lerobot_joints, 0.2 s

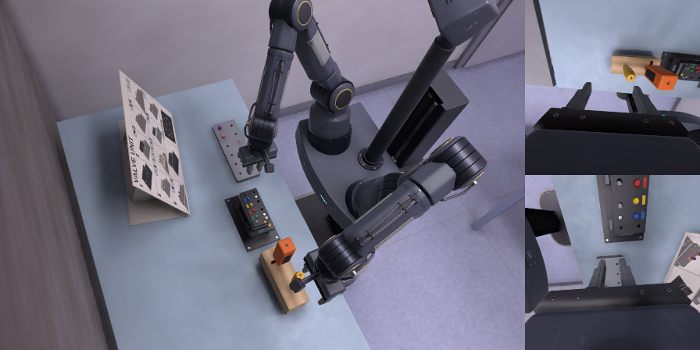R joints -6 29 19 120 -39 47 -36, 366 -99 146, 1 1 -100, 100 -1 1, 24. L joints -37 13 -53 98 -9 69 -12, 407 329 285, 0 -1 -100, 0 -100 1, 76. Torso joints 596. Base. Camera 773 490 1349, -30 -40 -86, -90 42 12
{"right_j1.pos": -5.8, "right_j2.pos": 29.3, "right_j3.pos": 19.1, "right_j4.pos": 119.8, "right_j5.pos": -38.8, "right_j6.pos": 47.1, "right_j7.pos": -35.6, "right_grip.pos": 22, "left_j1.pos": -36.9, "left_j2.pos": 13.1, "left_j3.pos": -53.0, "left_j4.pos": 98.3, "left_j5.pos": -9.3, "left_j6.pos": 68.9, "left_j7.pos": -12.0, "left_grip.pos": 69, "t1.pos": 596.1, "forward.pos": 0.0, "left.pos": 0.0, "turn_left.pos": 0.0}

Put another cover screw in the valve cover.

{"right_j1.pos": 0.2, "right_j2.pos": 25.8, "right_j3.pos": 17.1, "right_j4.pos": 124.8, "right_j5.pos": -40.4, "right_j6.pos": 43.3, "right_j7.pos": -40.7, "right_grip.pos": 22, "left_j1.pos": -37.0, "left_j2.pos": 13.1, "left_j3.pos": -53.0, "left_j4.pos": 98.3, "left_j5.pos": -9.4, "left_j6.pos": 68.9, "left_j7.pos": -12.0, "left_grip.pos": 69, "t1.pos": 596.1, "forward.pos": -0.1, "left.pos": 0.0, "turn_left.pos": 0.0}
